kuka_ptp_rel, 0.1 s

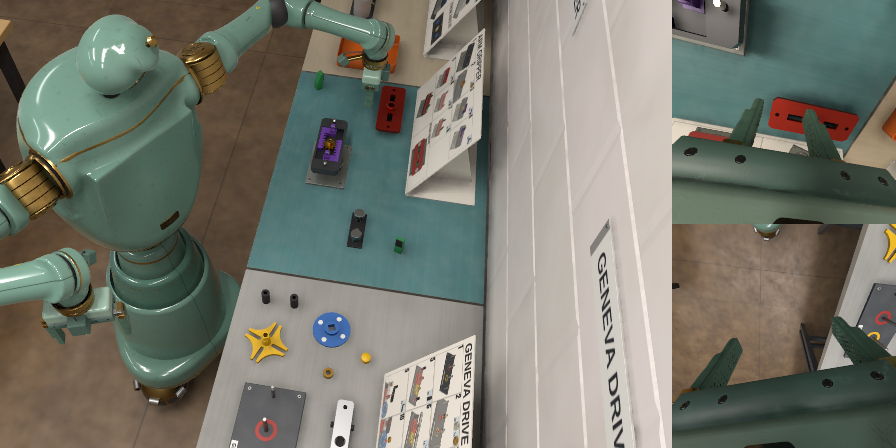R joints 140 73 -112 121 -114 125 -135, 369 -344 278, 0 0 -100, 65 76 0, 110. L joints 118 105 -108 94 122 -114 57, 293 633 131, 0 -1 -100, -50 86 0, 49. Torso joints 328. Base. Camera 1026 -502 1407, -34 47 -82, 78 63 4

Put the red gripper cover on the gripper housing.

L: PTP_REL {A1 -0.29, A2 -2.40, A3 -2.13, A4 -6.52, A5 -0.37, A6 3.54, A7 -6.12}
